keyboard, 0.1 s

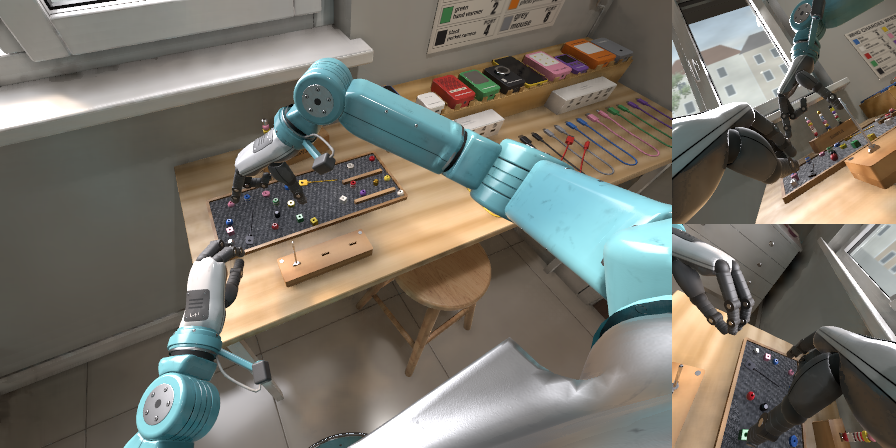R -120 428 378, 0 100 0, -100 0 1, 72, tips 15 -12 123, 16 106 124, 6 43 74. L -164 463 273, 11 59 80, 17 78 -60, 2, tips 15 -38 124, 21 -55 125, 4 -56 125. Base. Camera 523, 0 80 60, 100 0 0

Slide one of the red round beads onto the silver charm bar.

R> f2 x10 thumb 0 9 1 index 0 -5 2
